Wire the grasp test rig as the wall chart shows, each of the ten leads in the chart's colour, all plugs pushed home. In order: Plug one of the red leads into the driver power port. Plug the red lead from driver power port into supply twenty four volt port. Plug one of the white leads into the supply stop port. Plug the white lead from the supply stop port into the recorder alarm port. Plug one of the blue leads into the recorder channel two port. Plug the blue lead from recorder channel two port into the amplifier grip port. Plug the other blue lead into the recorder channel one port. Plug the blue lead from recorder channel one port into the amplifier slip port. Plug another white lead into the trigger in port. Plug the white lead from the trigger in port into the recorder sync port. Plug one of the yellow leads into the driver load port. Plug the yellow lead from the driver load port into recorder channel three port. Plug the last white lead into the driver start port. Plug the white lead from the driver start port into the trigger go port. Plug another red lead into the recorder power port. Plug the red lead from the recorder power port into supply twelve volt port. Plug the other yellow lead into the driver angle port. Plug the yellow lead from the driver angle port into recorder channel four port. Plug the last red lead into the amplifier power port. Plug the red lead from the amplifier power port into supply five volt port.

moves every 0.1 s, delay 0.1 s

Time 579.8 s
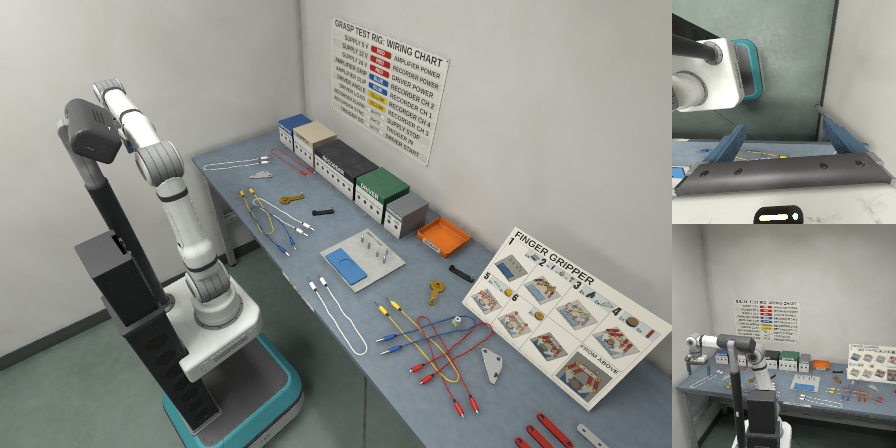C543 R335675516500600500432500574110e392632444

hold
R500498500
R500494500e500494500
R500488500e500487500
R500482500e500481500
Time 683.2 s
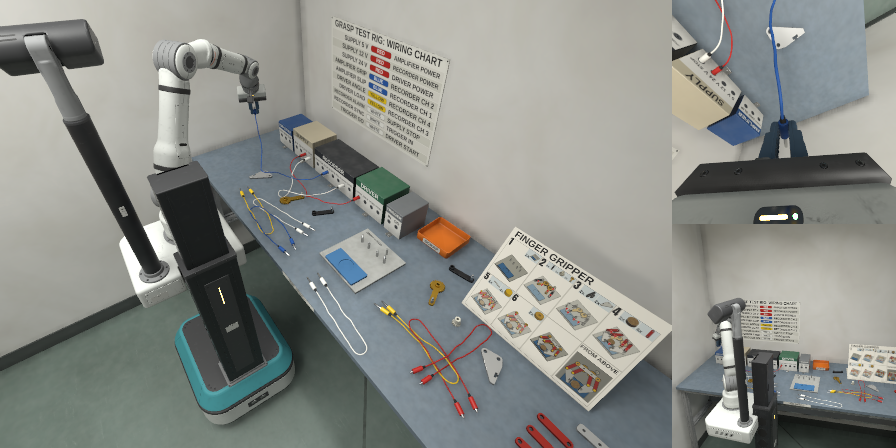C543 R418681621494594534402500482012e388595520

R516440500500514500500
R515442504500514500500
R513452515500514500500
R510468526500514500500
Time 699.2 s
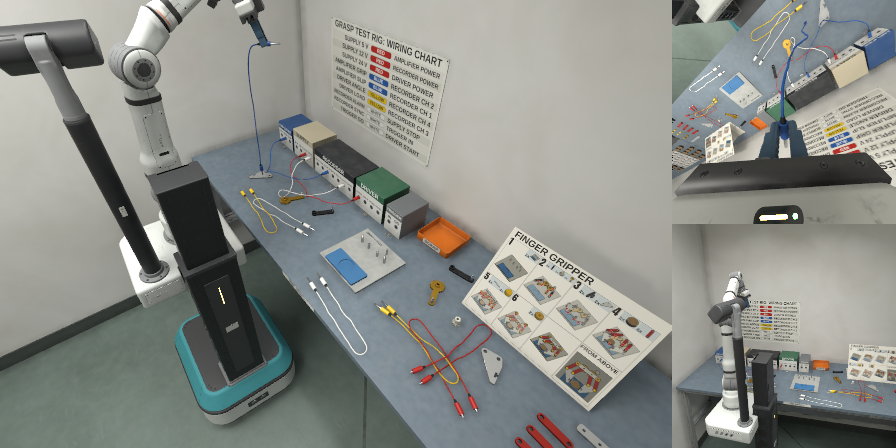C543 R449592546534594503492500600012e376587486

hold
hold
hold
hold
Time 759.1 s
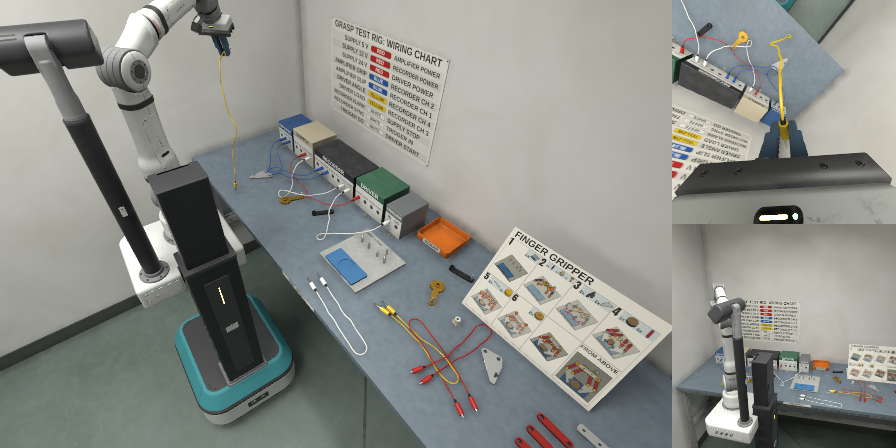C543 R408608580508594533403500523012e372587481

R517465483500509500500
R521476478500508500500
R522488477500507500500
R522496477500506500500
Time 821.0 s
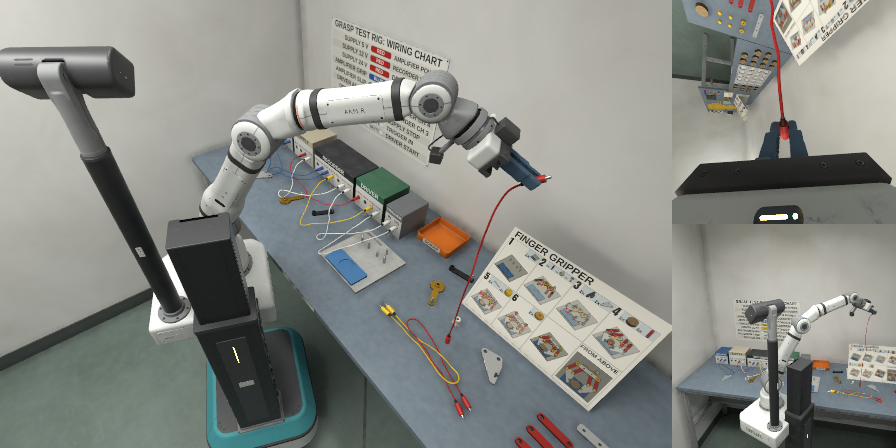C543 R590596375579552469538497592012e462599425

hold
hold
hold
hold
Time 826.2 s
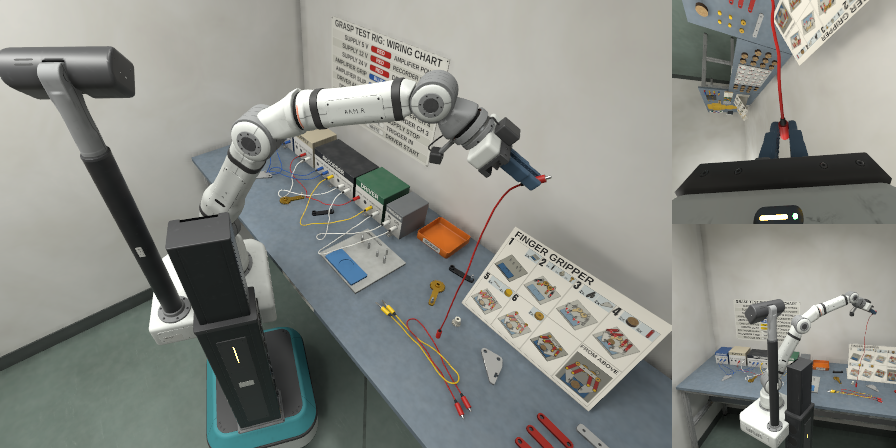C543 R590596375579552469538497592012e462599425

hold
hold
hold
hold
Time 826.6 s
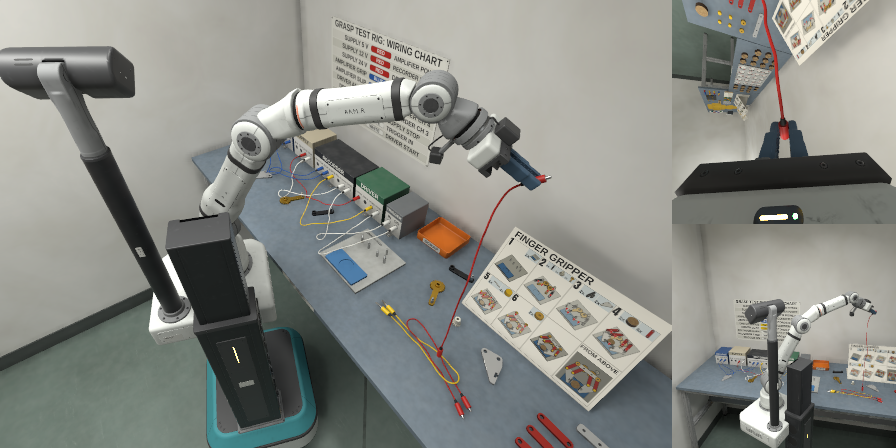C543 R590596375579552469538497592012e462599425

hold
hold
hold
hold
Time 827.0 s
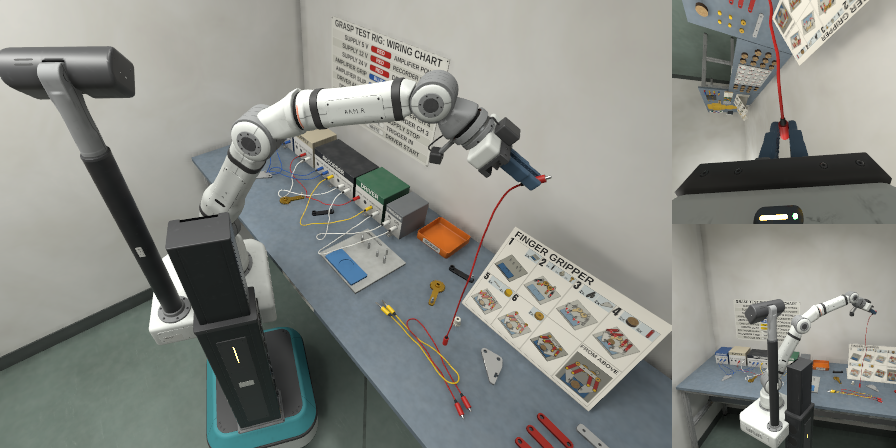C543 R590596375579552469538497592012e462599425

hold
hold
hold
hold
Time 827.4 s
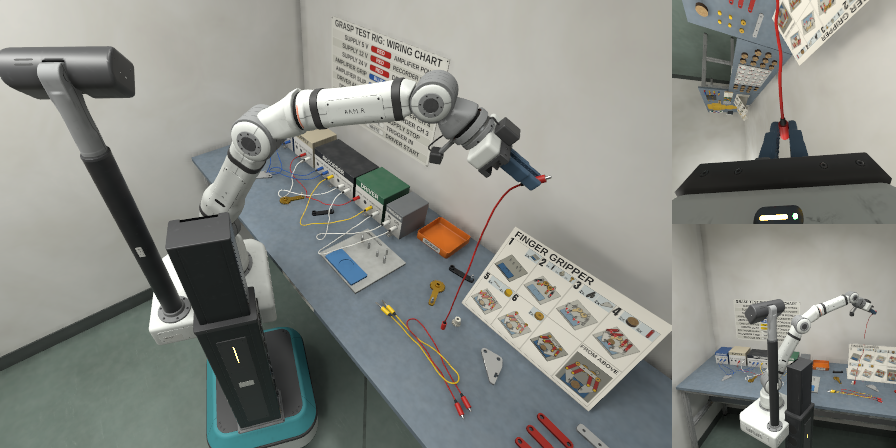C543 R590596375579552469538497592012e462599425

hold
hold
hold
hold
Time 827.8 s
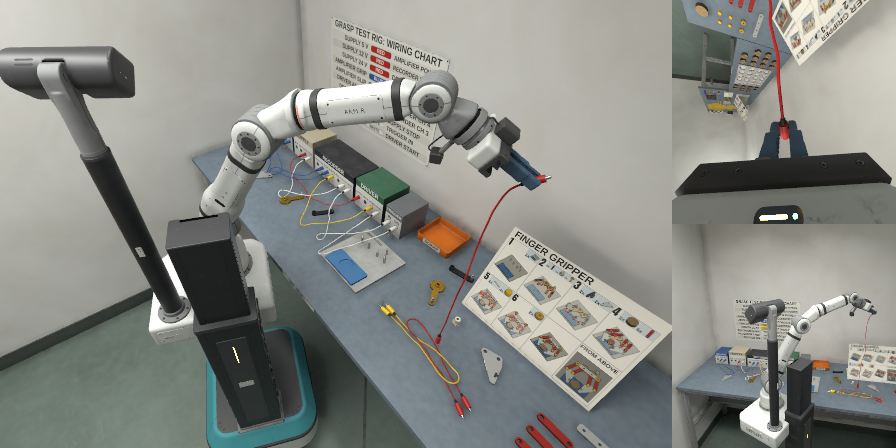C543 R590596375579552469538497592012e462599425

hold
hold
hold
hold
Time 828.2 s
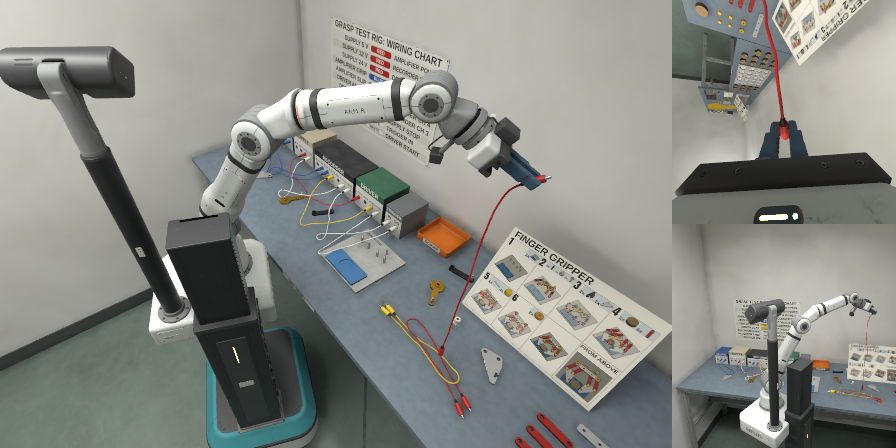C543 R590596375579552469538497592012e462599425

hold
hold
hold
hold
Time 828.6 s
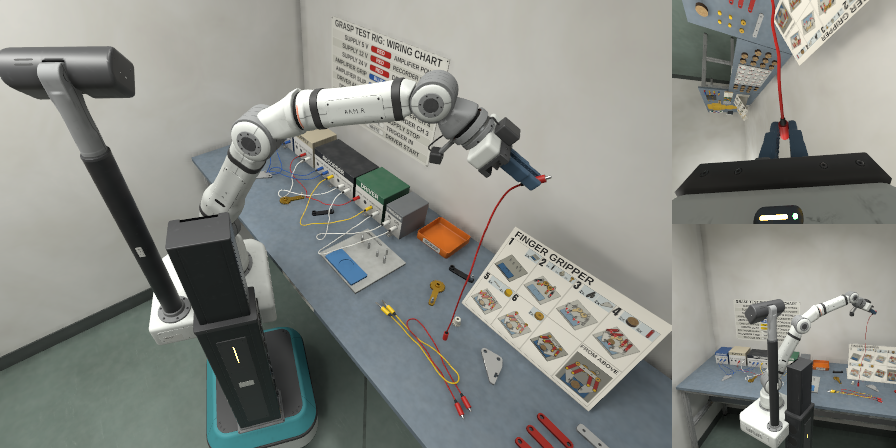C543 R590596375579552469538497592012e462599425

hold
hold
hold
hold
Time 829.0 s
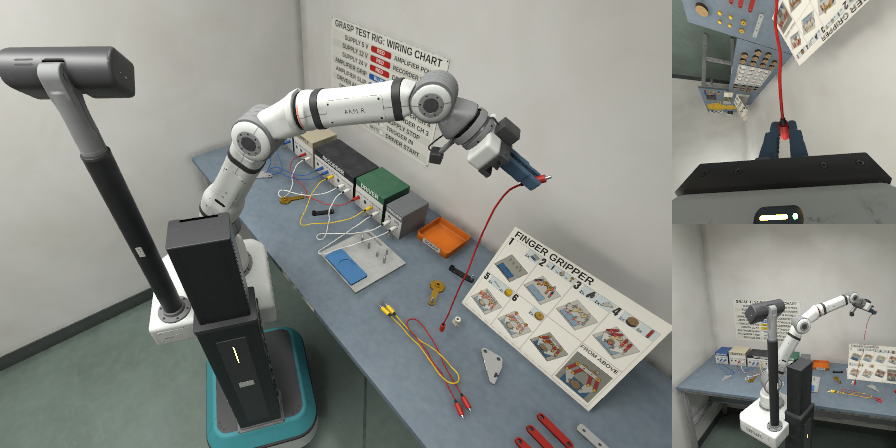C543 R590596375579552469538497592012e462599425

hold
hold
hold
hold
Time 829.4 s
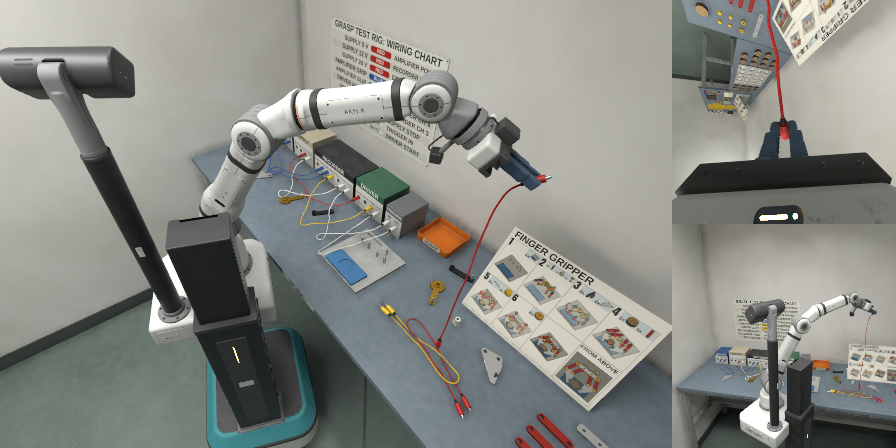C543 R590596375579552469538497592012e462599425

hold
hold
hold
hold
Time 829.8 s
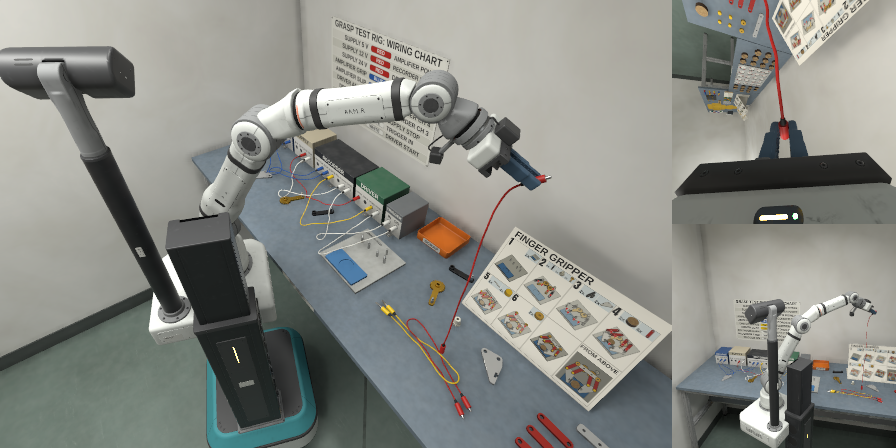C543 R590596375579552469538497592012e462599425

hold
hold
hold
hold
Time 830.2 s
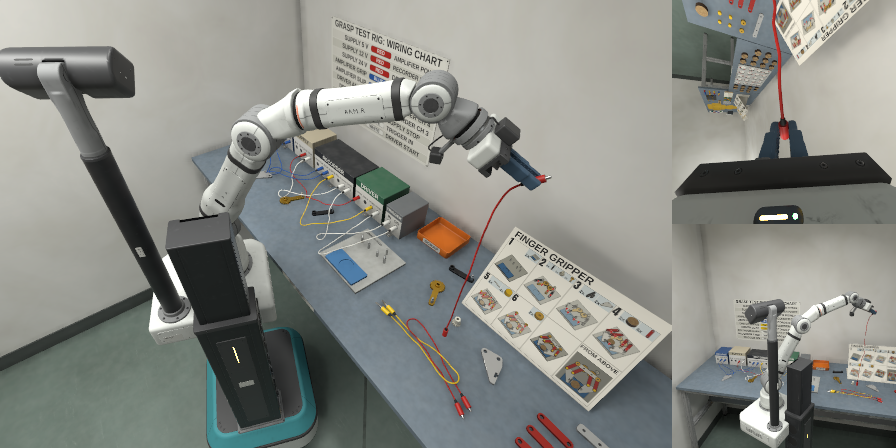C543 R590596375579552469538497592012e462599425

hold
hold
hold
hold
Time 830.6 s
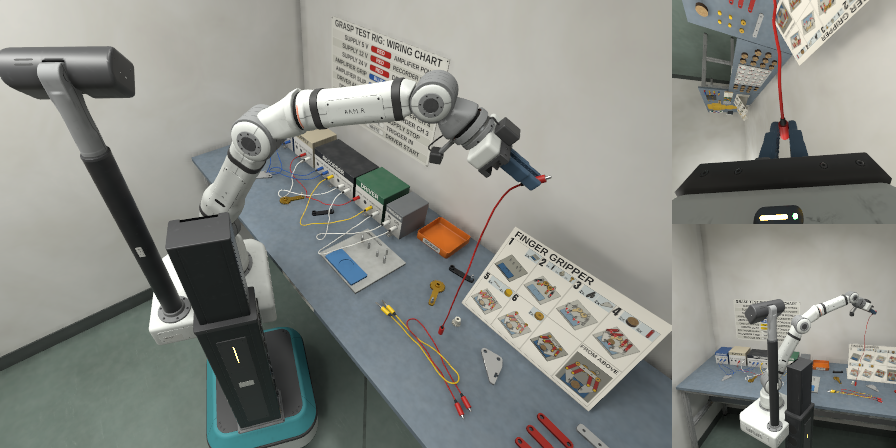C543 R590596375579552469538497592012e462599425

hold
hold
hold
hold
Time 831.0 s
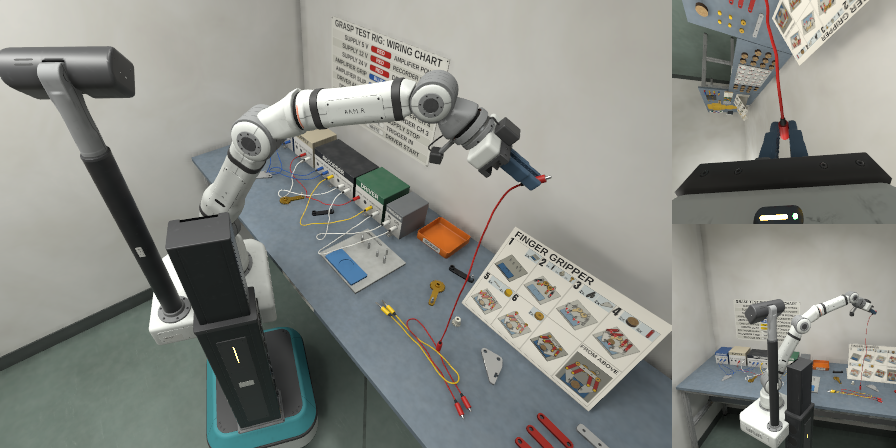C543 R590596375579552469538497592012e462599425

hold
hold
hold
hold
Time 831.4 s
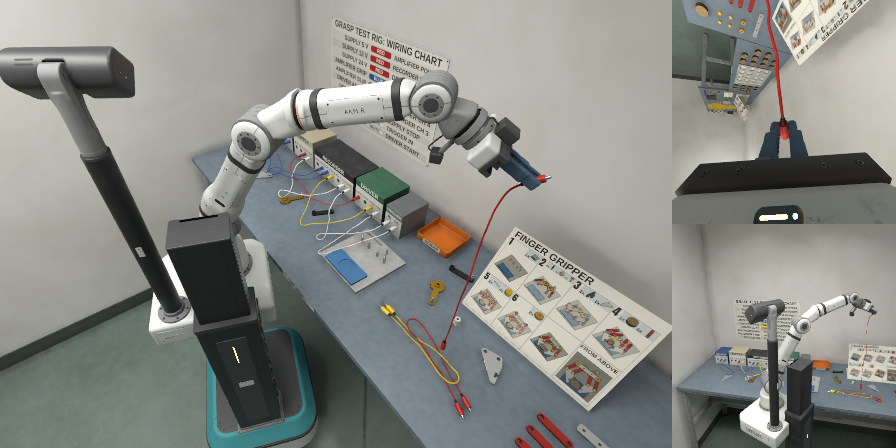C543 R590596375579552469538497592012e462599425

hold
hold
hold
hold
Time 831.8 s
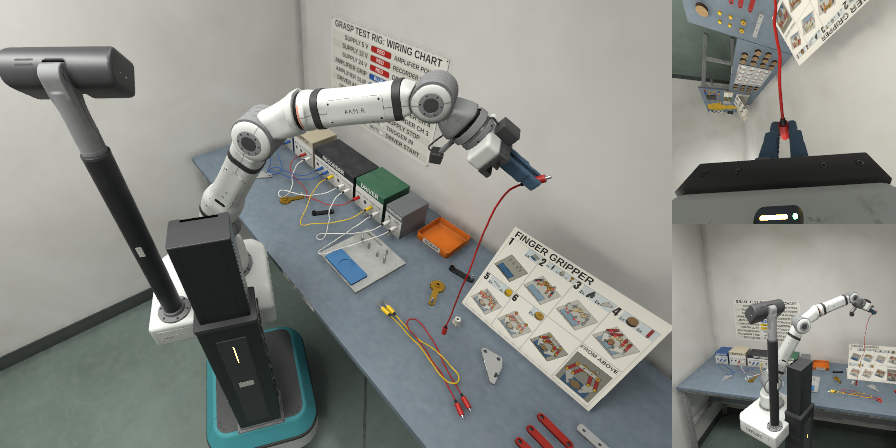C543 R590596375579552469538497592012e462599425

hold
hold
hold
hold
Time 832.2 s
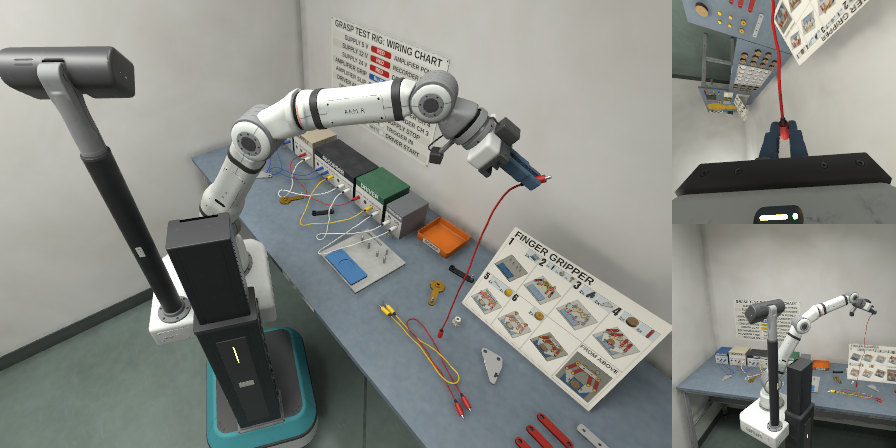C543 R590596375579552469538497592012e462599425

hold
hold
hold
hold
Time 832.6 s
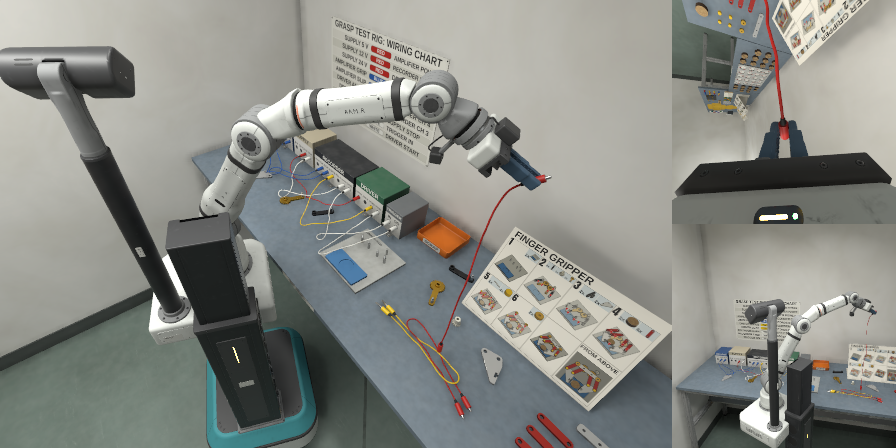C543 R590596375579552469538497592012e462599425

hold
hold
hold
hold
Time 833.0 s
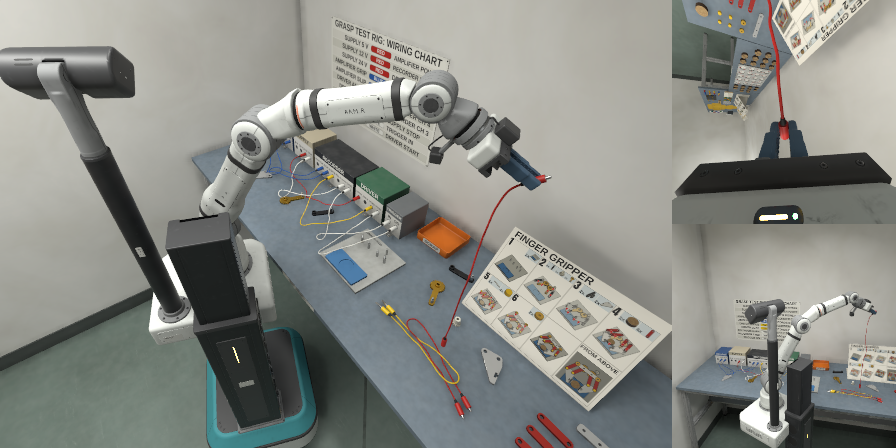C543 R590596375579552469538497592012e462599425

hold
hold
hold
hold
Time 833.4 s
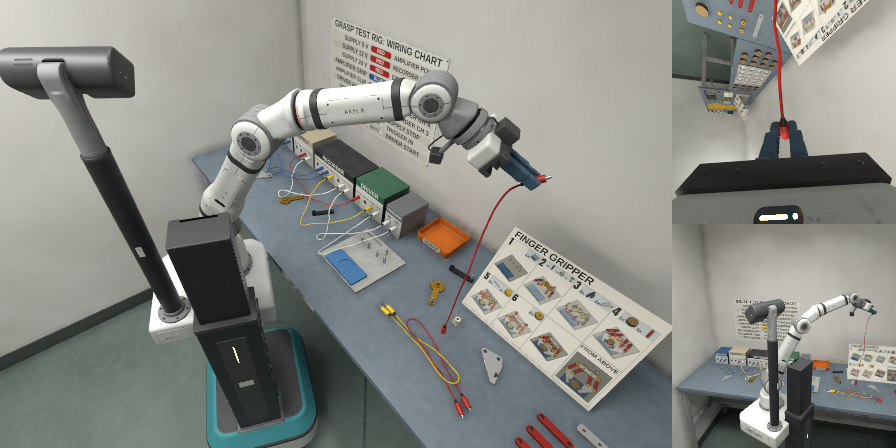C543 R590596375579552469538497592012e462599425

hold
hold
hold
hold
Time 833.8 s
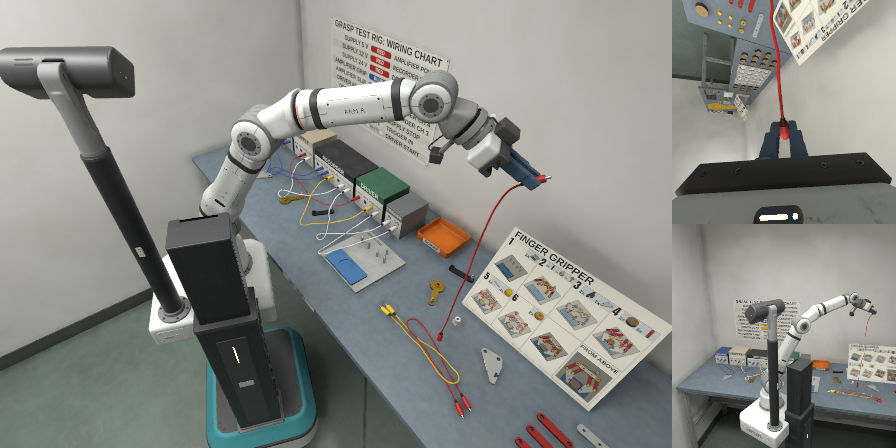C543 R590596375579552469538497592012e462599425

hold
hold
hold
R491499510499499501500
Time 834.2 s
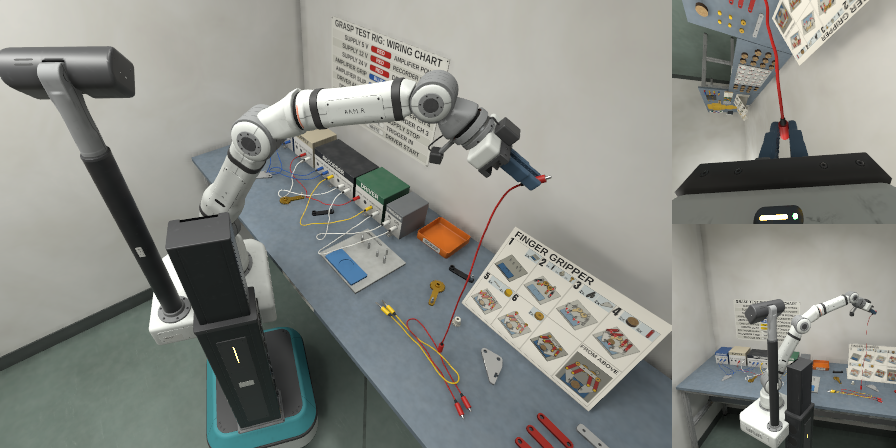C543 R590596375579552469538497592012e462599425

R483499520499498502500
R478498525499497503500
R479500524499497504500
R481501523499497504500
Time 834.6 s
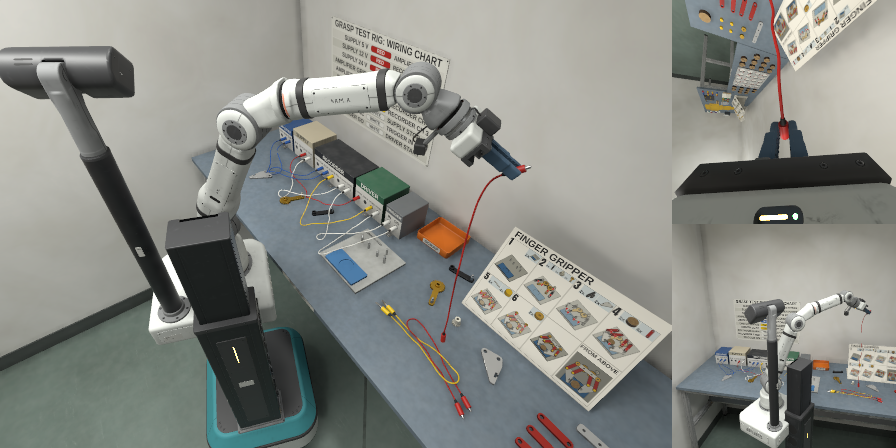C543 R584596382579554470536500593012e455595429

R479500524499496504500
R475499528499496504500
R472499533498495505500
R466498540498494506500
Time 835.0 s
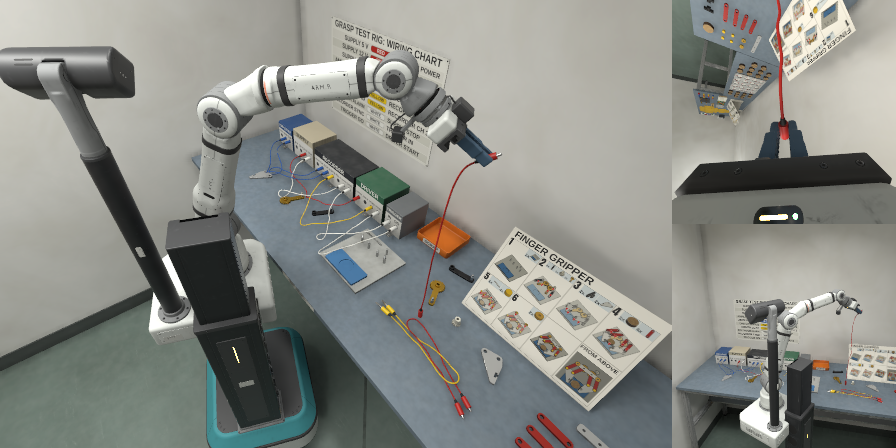C543 R575596393577558473531503595012e444591434

R460496546498493507500
R458491549498493508500
R459487549498492508500
R460486548498492508500
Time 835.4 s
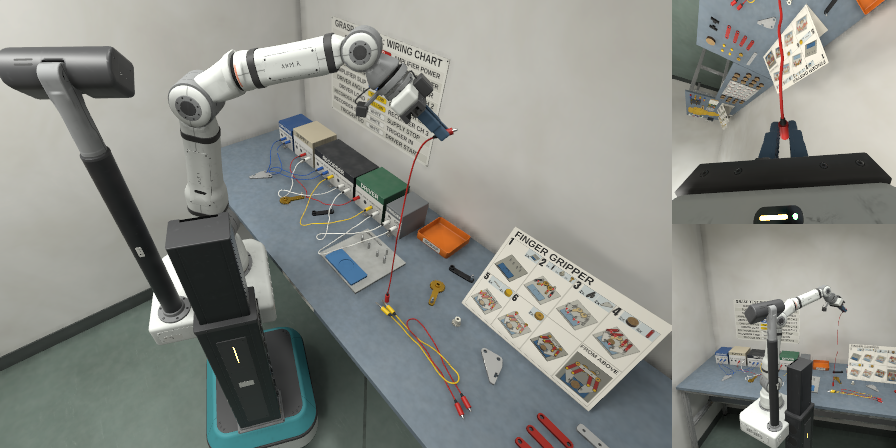C543 R558594413574564478521509597012e428587440

R459486547499492507500
R458489549499492507500
R458494550499492507500
R458497550499492507500
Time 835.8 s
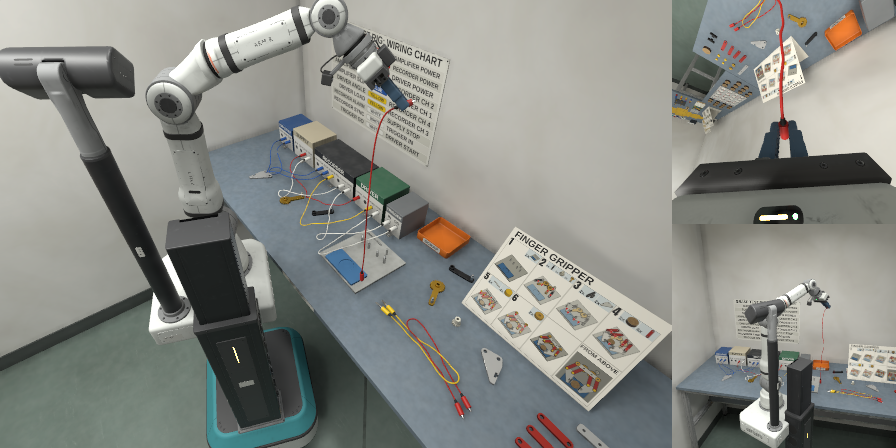C543 R538588437568572486506514599012e415587441

R458499549499491508500
R458500550500491508500
R458500550500492507500
R458500550500491507500
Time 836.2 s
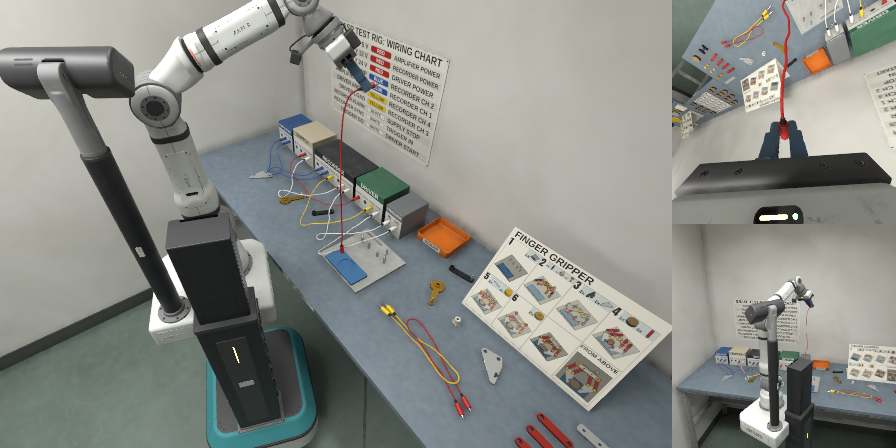C543 R519588459562578492492516598012e406587439

R458500551500491507500
R458501551500491507500
R457502551501491507500
R457505551501491507500
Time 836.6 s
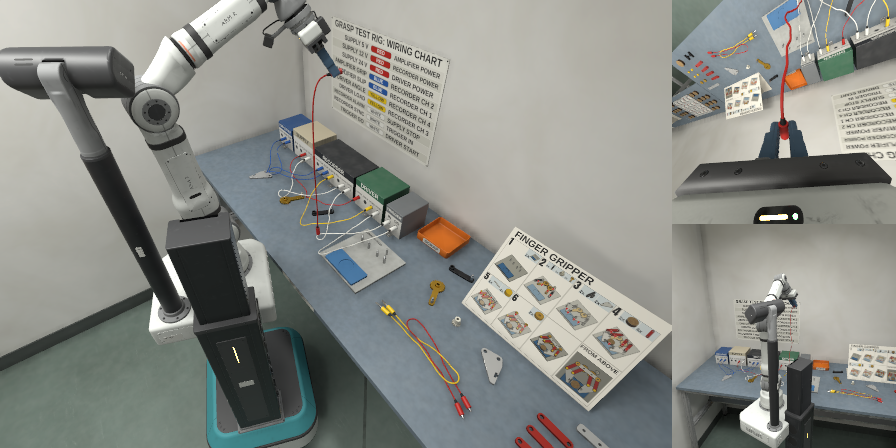C543 R501588480555584499478515596012e404587433

R459508549501491507500
R465510543501493506500
R471511535501494505500
R476513529501494505500
